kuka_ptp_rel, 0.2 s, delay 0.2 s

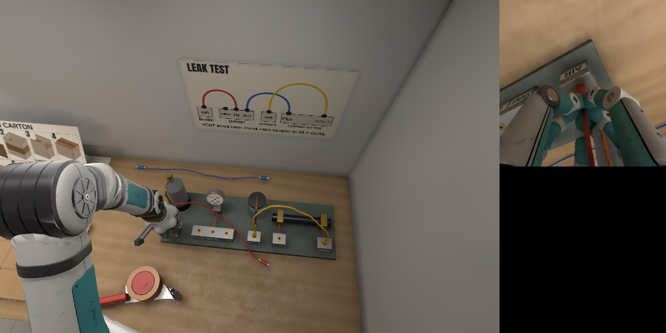R joints -26 40 122 0 11 2, 469 198 101, 12 6 -99, 91 40 14, 2, tips 0 -9 143, 9 -4 144, 6 7 143, -5 7 143, -10 -3 144. Torso joints 788. Base. Camera 235 -199 1069, 49 19 -85, 37 -93 0

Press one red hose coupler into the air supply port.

PTP_REL {A1 0.01, A2 0.45, A3 -0.23, A4 0.02, A5 -0.23, A6 -0.02}
GRIP(23.8)
